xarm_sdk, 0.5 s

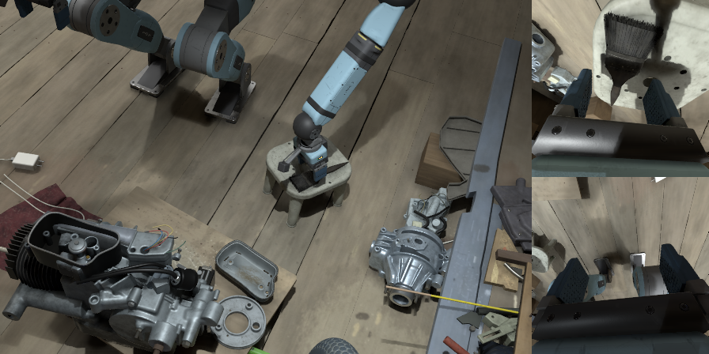R 479 -99 619, 0 0 -100, 0 -100 0, 94. L 293 572 227, -12 18 -98, -58 -81 -7, 68. Camera 1377 787 1451, -62 -20 -76, -39 92 7
right.set_servo_cartesian([478.6, -99.0, 618.5, 180.0, 0.0, 0.0])
right.set_gripper_position(850)
left.set_servo_cartesian([293.3, 572.2, 226.8, -175.8, 11.6, -35.1])
left.set_gripper_position(613)

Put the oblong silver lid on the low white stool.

left.set_servo_cartesian([299.9, 570.4, 233.1, -175.9, 11.7, -35.3])
